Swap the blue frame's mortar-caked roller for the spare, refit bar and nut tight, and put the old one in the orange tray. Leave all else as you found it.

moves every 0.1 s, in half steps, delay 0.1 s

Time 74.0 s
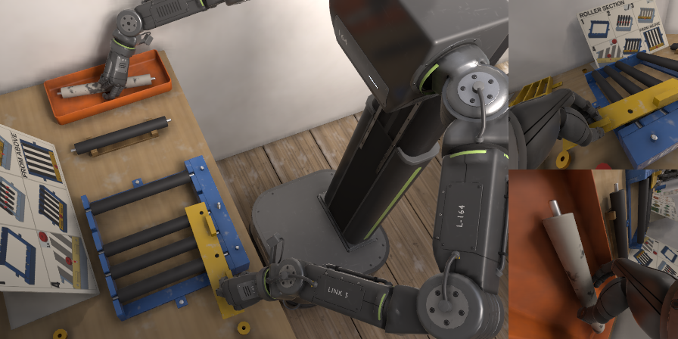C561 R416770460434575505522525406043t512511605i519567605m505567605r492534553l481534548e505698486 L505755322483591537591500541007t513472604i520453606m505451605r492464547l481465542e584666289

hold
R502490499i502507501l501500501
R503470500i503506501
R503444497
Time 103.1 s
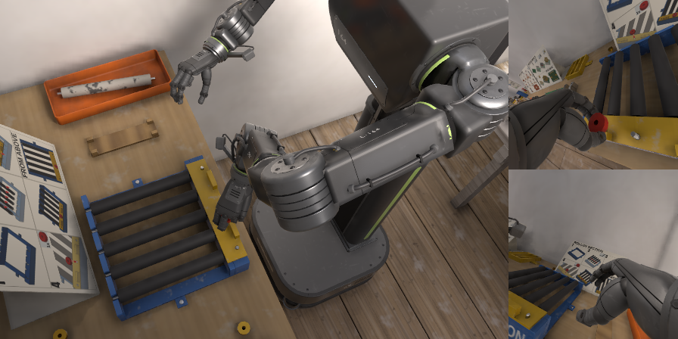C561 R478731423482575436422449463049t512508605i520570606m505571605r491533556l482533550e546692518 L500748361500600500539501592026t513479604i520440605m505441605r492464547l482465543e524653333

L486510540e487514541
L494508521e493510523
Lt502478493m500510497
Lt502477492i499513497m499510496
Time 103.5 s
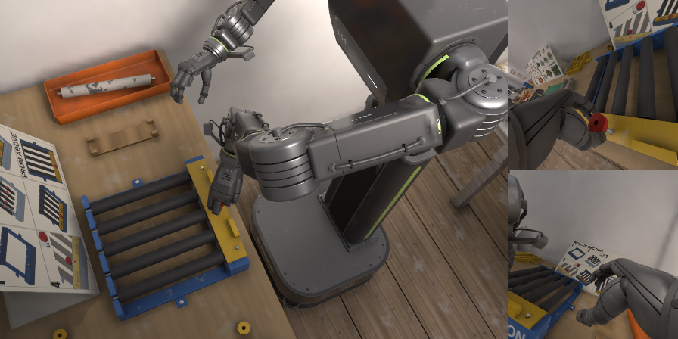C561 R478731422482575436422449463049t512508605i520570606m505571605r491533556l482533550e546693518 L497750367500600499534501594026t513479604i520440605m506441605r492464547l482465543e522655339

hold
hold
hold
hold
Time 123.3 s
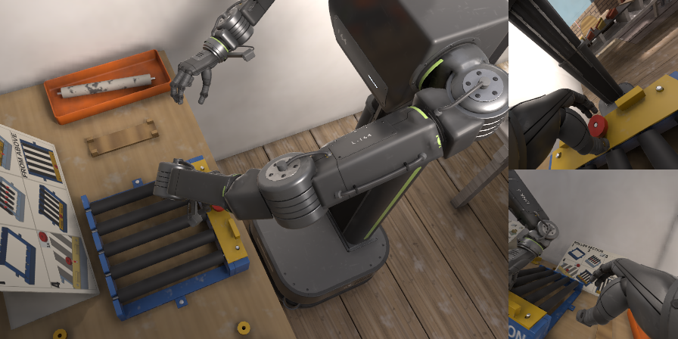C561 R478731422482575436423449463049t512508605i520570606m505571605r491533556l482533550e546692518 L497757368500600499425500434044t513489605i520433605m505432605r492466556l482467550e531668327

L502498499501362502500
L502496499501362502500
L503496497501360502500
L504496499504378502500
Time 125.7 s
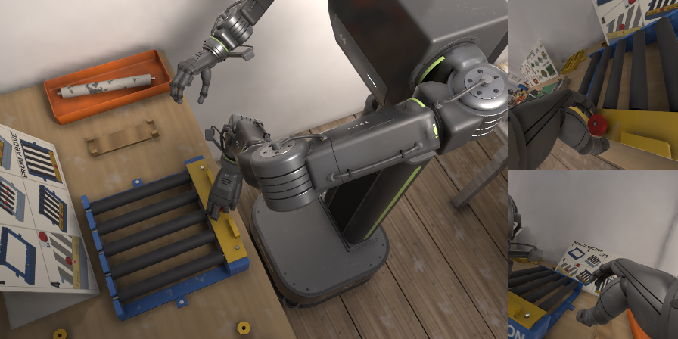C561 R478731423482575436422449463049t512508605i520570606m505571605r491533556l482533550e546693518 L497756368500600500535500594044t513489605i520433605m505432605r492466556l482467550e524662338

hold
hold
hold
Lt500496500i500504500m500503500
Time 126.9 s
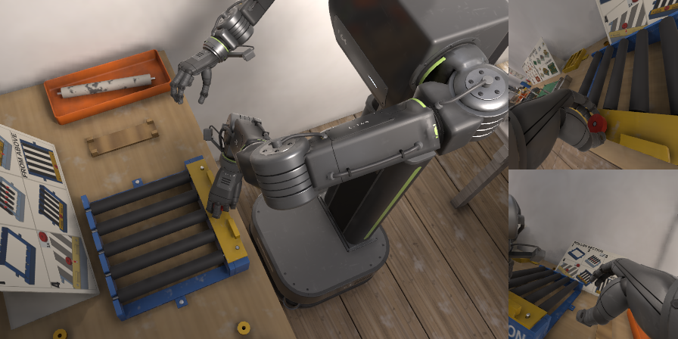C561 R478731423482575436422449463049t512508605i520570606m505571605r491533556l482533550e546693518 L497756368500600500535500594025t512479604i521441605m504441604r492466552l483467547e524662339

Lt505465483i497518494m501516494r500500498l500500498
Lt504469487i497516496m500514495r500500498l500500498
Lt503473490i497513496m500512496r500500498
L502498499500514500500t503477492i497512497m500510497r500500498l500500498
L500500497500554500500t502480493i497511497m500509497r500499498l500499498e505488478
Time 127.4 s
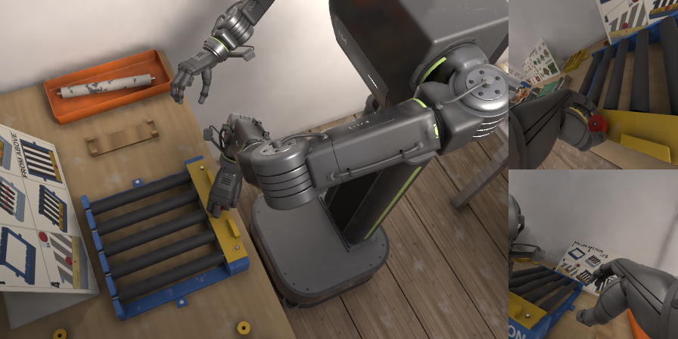C561 R478731423482575436422449463049t512508605i520570606m505571605r491533556l482533550e546693518 L497756368500600500536500593026t513479604i521441605m505441605r492466549l482466544e524662338

L503500497500594500500t502481495i498509498m500508498e520494442
L503500497500622500500t502482495e541508410
L504500499500634500500t502479494r500499499l500499500e562518386
L503500500502638499500i499510497e579526379
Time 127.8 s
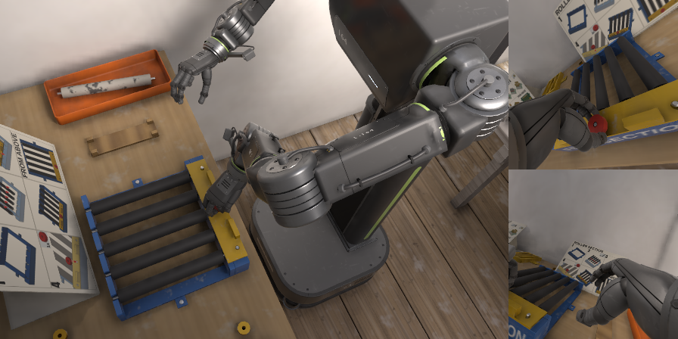C561 R478731422482575436423449463049t512508605i520570606m505571605r491533556l482533550e546692518 L497756368501600500583499556026t514480604i520441605m505442605r492465548l482465543e529662326

L503500500501640502500t502476492i499511497m500509497e584518385
L502500499503640503500t502471489i498514496m500512495r499499499
L503498500503640503500t503470488
L503498500501638502500i498514496
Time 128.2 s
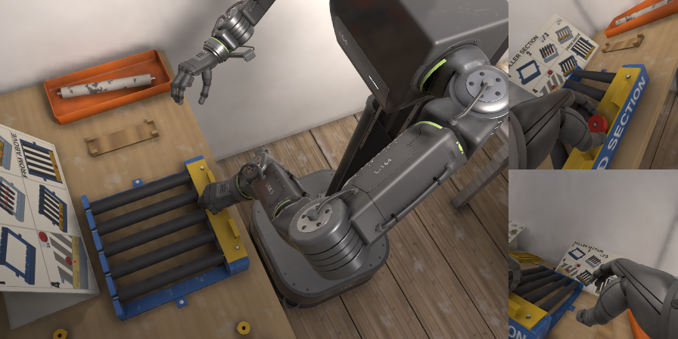C561 R478731422481575436423449463049t512508605i520570606m505571605r491533556l482533550e546692518 L497757368500600500598500479026t514480604i520441605m504442604r491464547l482465543e540661311

L503498500501638502500t502469488
L503498500500638500500t502471489
L503498500502640499500t502472490i498513497m501510497
L503498500502640499500t501475491i498511497m501509497e464496545
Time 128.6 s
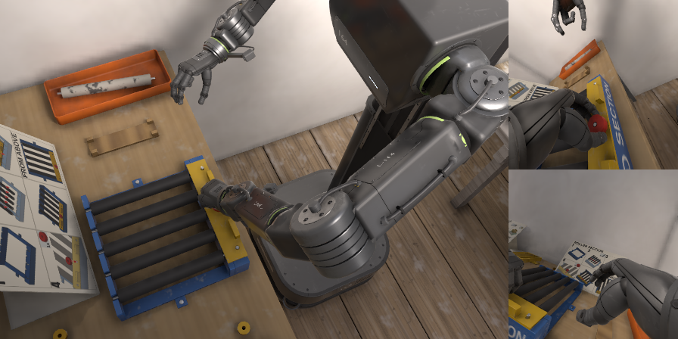C561 R478731422481575436423449463049t512508605i520570606m505571605r491533556l482533550e546693518 L497757368499600500552500415026t514480604i520442605m505442604r491464547l482465543e536654313

L501498502502640499500t501476492i499510497m500508497e474528541
L504498502500638500500t500478493m500507497e480550542
L503500500497638500500t500478494i499508498m500506498e485570548
L503500500497638500500t500479494e484578559
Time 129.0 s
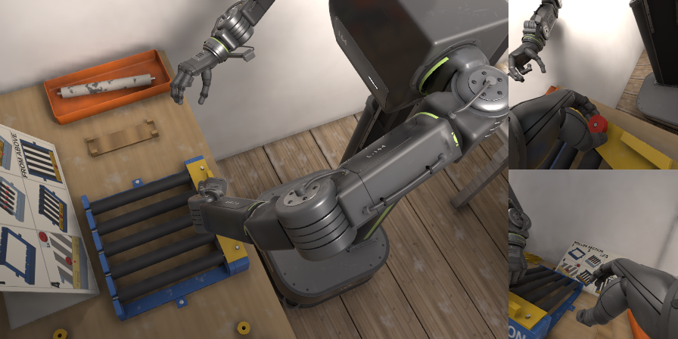C561 R478731422482575436422449463049t512508605i520570606m505571605r491533556l482533550e546692518 L497756368499600501474501403026t514481604i520442605m505442604r491464547l482465543e532660320

L504500499497636500500t500478493e478570575
L504500499497636500500t500477493i498509498
L503500500497638500500t500475492i498511497m500509497
L504500502499638498500t501471489i498514496m500512496e457494612
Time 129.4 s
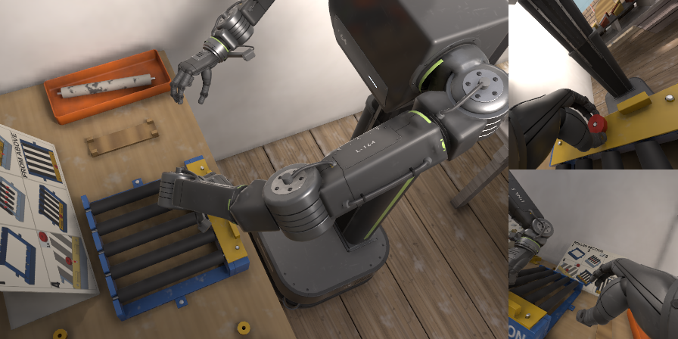C561 R478731423482575436422449463049t512508605i520570606m505571605r491533556l482533550e546692518 L497757368499600501413499451026t513480604i520441605m504441605r491464547l482465543e528668333

L504498502499638498500e456472613
L503498500497638500500
L504498499497638500500t501472490m501511496
L504498499497638500500e485478545
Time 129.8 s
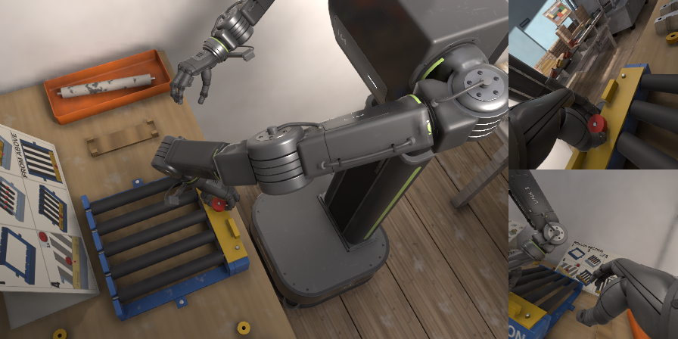C561 R478731423482575436422449463049t512508605i520570606m505571605r491533556l482533550e546692518 L497757368499600501404499529026t513480604i520441605m504442605r491464547l482465543e522663349

L504500499499640498500t501475491i499512497m501510496e492484522
L503500497499640498500t501476492i499511497m500509497e497486500
L503500497499638498500t500478493i498510498m500508498e502492480
L503500497500638500500i498509498e505498465
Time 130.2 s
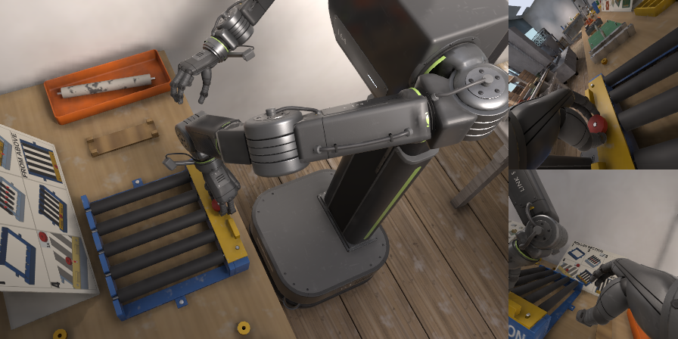C561 R478731423482575436422449463049t512508605i520570606m505571605r491533556l482533550e546693518 L497757368500600500455500589026t513480604i520442605m505442605r491464547l482465543e521660350

L504500499500638500500t501479494i498508498m500507498e511502447
L504500499500638500500t501480495i499508498e519508431
L503500500501638502500t501481495m500506498e519500431
L503500500501638502500i499507498
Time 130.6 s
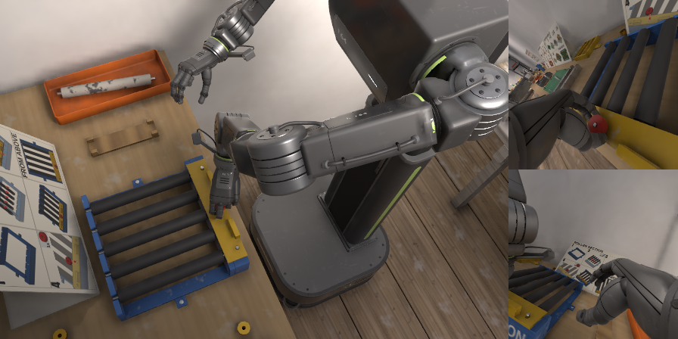C561 R478731423482575436422449463049t512508605i520570606m505571605r491533556l482533550e546693518 L497757368501600500533500595026t513481605i520442605m505442605r491464547l482465543e523661340

L504500499501626502500t500479494e518482439
L504500499500586500500t501477493i499508498m501507497
L504500499t502474491i498511497m500509496
Lt502472489i498513496m500512495
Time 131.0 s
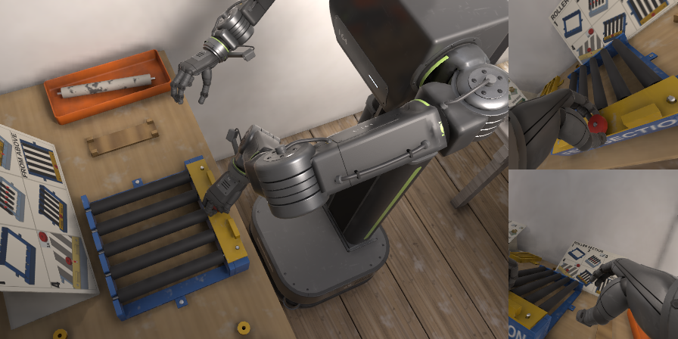C561 R478731422482575436422449463049t512508605i520570606m505571605r491533556l482533550e546692518 L497757368500600500578500563026t513480604i520441605m505441605r491464547l482465543e525658332

Lt502471489i498514496
Lt502471489
Lt502474490i498513496m500511496
Lt500488497i499506499m500505499
Lt500501500i499500500m500499500
Lt500501500i500499500
Lt500501500i500498500m500498500
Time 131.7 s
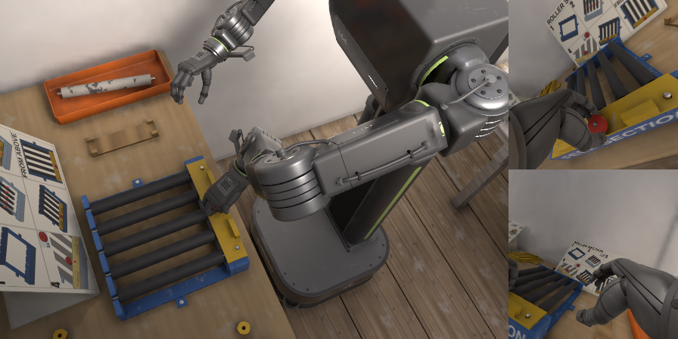C561 R478731422482575436422449463049t512508605i520570606m505571605r491533556l482533550e546692518 L497757368500600500579500562030t513482604i520440605m504440605r491464547l482465543e525658332

Lt500501500i500498500m500498500
Lt500503500i500496500m500496500
Lt500509500i500493500m500493500r500501504l500502502
Lt500507500i500495500m501495500r500501503l500501502
Lt500504500r500502505l501502504
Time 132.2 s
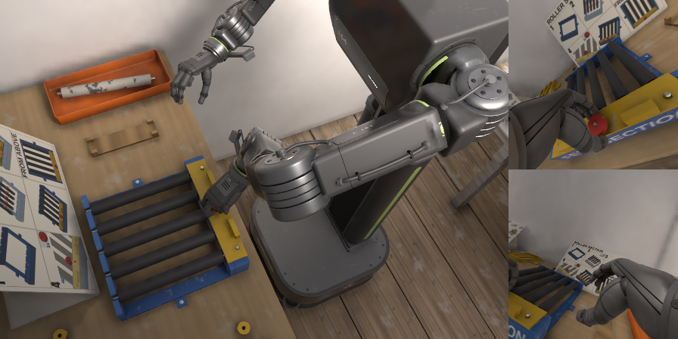C561 R478731422482575436422449463049t512508605i520570606m505571605r491533556l482533550e546692518 L497757368500600500579500562043t513489605i520433605m505433605r491465549l481466544e526658332

Lr500500503
Lr500500503l500500502
Ll500500501
L502498499500468500500r500500502l500500501
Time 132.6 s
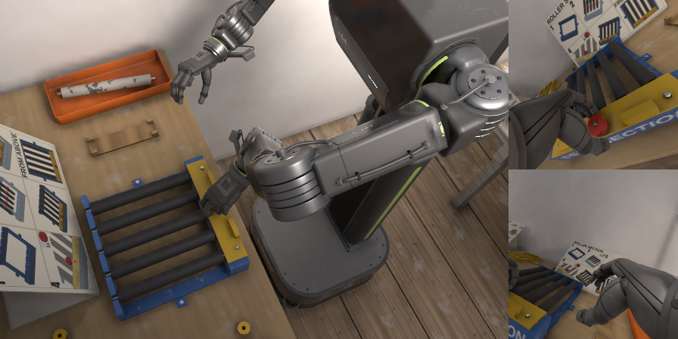C561 R478731422482575436422449463049t512508605i520570606m505571605r491533556l482533550e546692518 L497757368500600500579500562044t513490605i520433605m505433605r491465553l482467547e526658332

L502498499498424501500l500500501
L502498499498388501500l500500501e488528551
L504500502500370500500r500500501l500500501e478508572
L504498502500364500500l501500501e474492583
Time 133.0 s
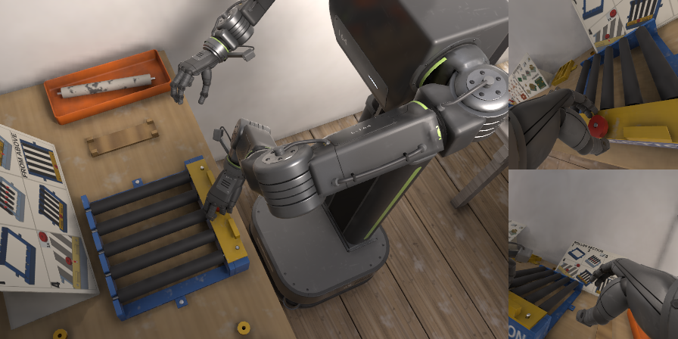C561 R478731422482575436422449463049t512508605i520570606m505571605r491533556l482533550e546692518 L497757367500600500537500593044t513490605i520433605m505433605r491465554l482467549e524662338

L504498502498362501500r500501501l501500501e479492576
L503496500498362501500e486496563
L503498500500362500500e492504548
L501498502500362500500e498510532
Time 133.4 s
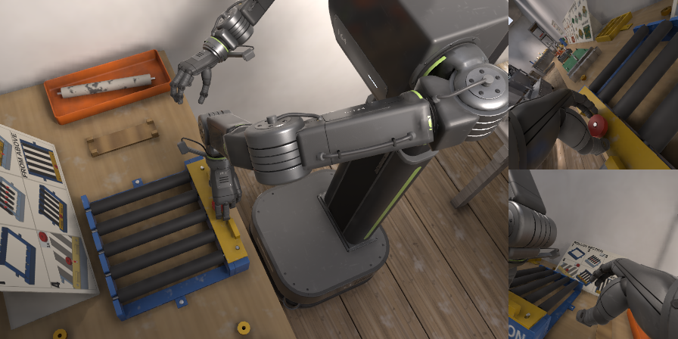C561 R478731423482575436422449463049t512508605i520570606m505571605r491533556l482533550e546692518 L497757367500600500458500591044t513490605i520433605m506433605r491466555l482467550e521661349

L501498502500364500500e501514517
L500498500500364500500e506518498
L500498500500364500500
L502498499501362502500e519534441
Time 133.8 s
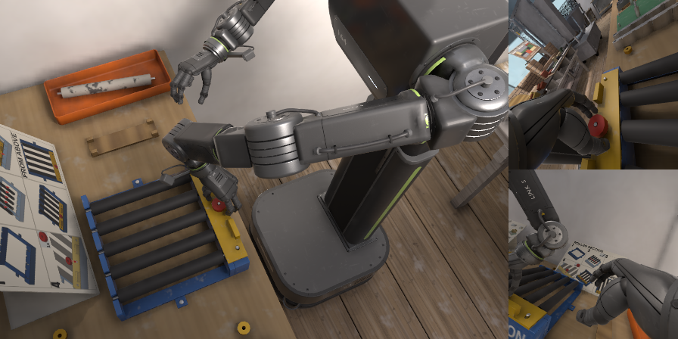C561 R478731423482575436422449463049t512508605i520570606m505571605r491533556l482533550e546693518 L497757368500600499406500533044t513490605i520433605m505433605r491466555l482467550e521663350

L503498497501362502500e529538415
L503498495501362502500
L503500495502362499500
L502500496502362499500e553514390
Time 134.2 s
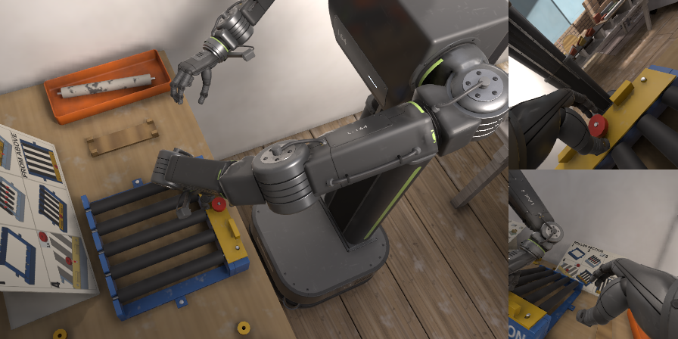C561 R478731422482575436423449463049t512508605i520570606m505571605r491533556l482533550e546692518 L497757368500600499411499455044t513490605i520433605m505433605r491466555l482467550e527668335

L502498499503362500500
L500498497501362502500
L502496496501362502500
L503496497501362502500
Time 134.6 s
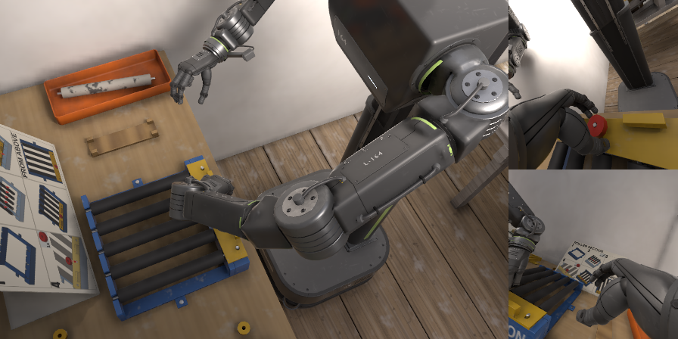C561 R478731422482575436423449463049t512508605i520570606m505571605r491533556l482533550e546692518 L497757368500600498470499405044t513490605i520433605m505433605r491466555l482467550e536667318

L502496499503362503500
L503496500503382503500
L503496500504412502500
L504496502504438502500
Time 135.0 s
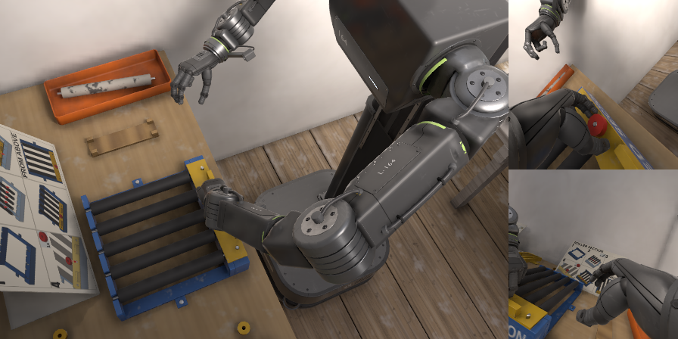C561 R478731422482575436423449463049t512508605i520570606m505571605r491533556l482533550e546693518 L497757368501600499539499408044t513490605i520433605m505433605r491466555l482467550e539658311

L504498502501452502500
L503498500501456502500e478466520
L503498497500456500500e487482513
L503498497500436500500e495498507
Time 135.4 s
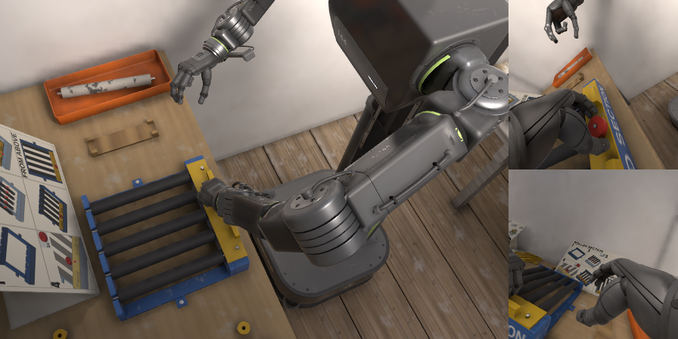C561 R478731422482575436422449463049t512508605i520570606m505571605r491533556l482533550e546693518 L497757368500600501563501423044t513490605i520433605m505433605r491466555l482467550e535652314

L502500496498408501500e506514495
L503500497498382501500e525556483
L505502496499368498500e545598473
L509502495497364497500e547618488
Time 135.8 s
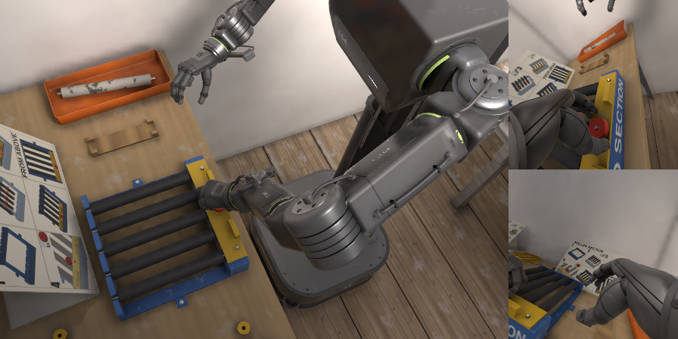C561 R478731422482575436422449463049t512508605i520570606m505571605r491533556l482533550e546692518 L496756368499600501596501473044t513490605i520433605m505433605r491466555l482467550e538659312

L508502494497364497500e528612516
L507500497499366498500e505594545
L505500503500370500500e446520583
L504500505498370501500e401450622
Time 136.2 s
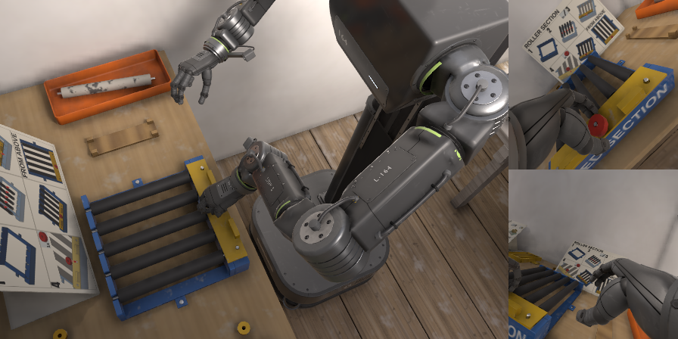C561 R478731422482575436422449463049t512508605i520570606m505571605r491533556l482533550e546692518 L497757368502600501587498548044t513490605i520433605m505433605r491466555l482467550e539674318

L497498500497368503500e388414645
L495494497495384504500e417428629
L496490498495424504500
L499492498
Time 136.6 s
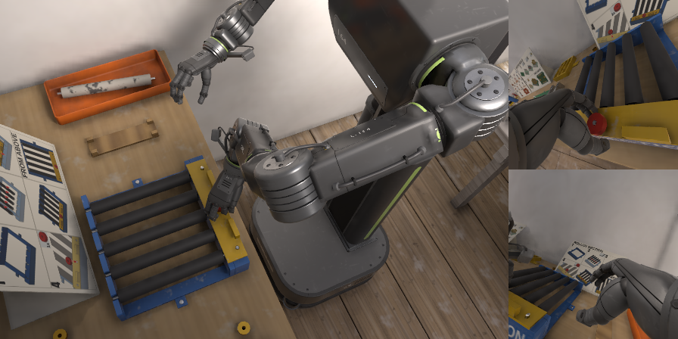C561 R478731423482575436422449463049t512508605i520570606m505571605r491533556l482533550e546692518 L497757368500600500540500592044t513490605i520433605m505433605r491466555l482467550e524662337

L502496499498488501500
L502498499500496500500
hold
hold
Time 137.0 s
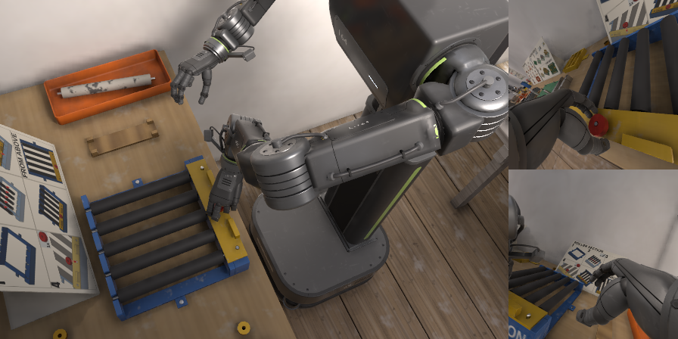C561 R478731422482575436423449463049t512508605i520570606m505571605r491533556l482533550e546692518 L497757368500600500534500594044t513490605i520433605m505433605r491466555l482467550e524662339

L500500500t500497500i500502500m500502500
Lt500492500i500508500m500507500
L500500497t500494500i500506500m500506501
Lt500488498i499505499m500505499r500500499
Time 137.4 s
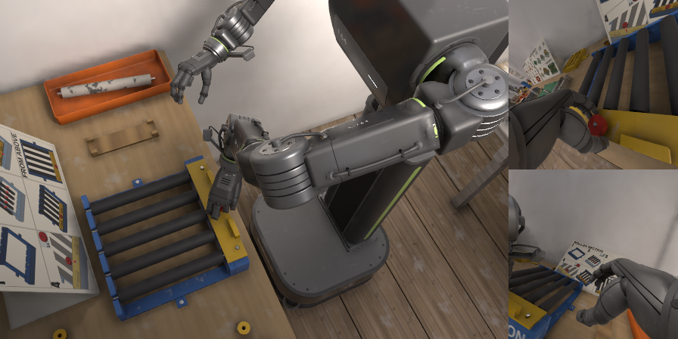C561 R478731422482575436422449463049t512508605i520570606m505571605r491533556l482533550e546692518 L497757368500600500534500594033t513484605i520439605m505438605r491466555l482467550e524662339

Lt500499500i500502500m500501500r501500500
L503500500501508502500i500503500m500503500
L502500499501546502500t501483496i499508499m500509498r500500499l500500499e505490478
L502500499500592500500t503466487i498516495m499516494r500500497l500500498e520498445
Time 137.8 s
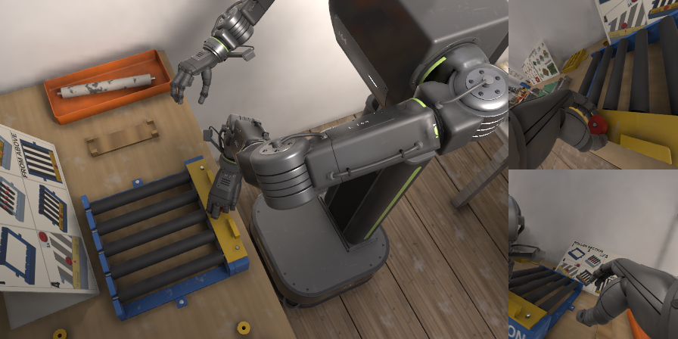C561 R478731423482575436422449463049t512508605i520570606m505571605r491533556l482533550e546692518 L497757368500600500541500591028t513482604i520441605m505441605r492466555l482467550e524662338

L503500500500624500500t505458479i498520493m499520491e539508412
L504500499500636500500t505460480r500500498l501500498e560518387
L504498499501640502500t505460480i498520493m500520491r500500498l501500498e577520379
L502498499501642502500t504463483i497518494m500519492r500500498e569500395
